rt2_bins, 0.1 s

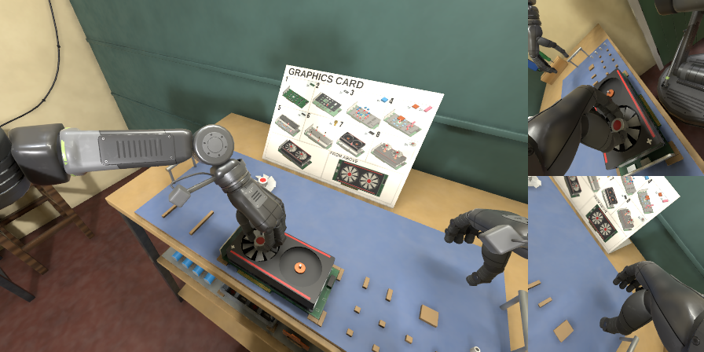R 408 -292 121, 0 0 -100, 100 1 0, 63, tips 15 8 125, 21 85 126, 4 86 126, -12 86 122, -27 88 109. L 420 70 75, 0 0 -100, 42 91 0, 21, tips 14 -27 124, 21 -62 126, 4 -64 125, -12 -57 122, -28 -58 109. Base. Camera 145 11 516, 73 12 -68, 14 -99 -2

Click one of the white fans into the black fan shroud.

0 128 128 128 128 128 128 88 128 128 128 128 128 128 128 128 128 128 128 128 128 128 128 128 128 130 128 128 128 240 128 128 128 128 128 128 128 128 128 128 128 128 128 128 128 128 128 128
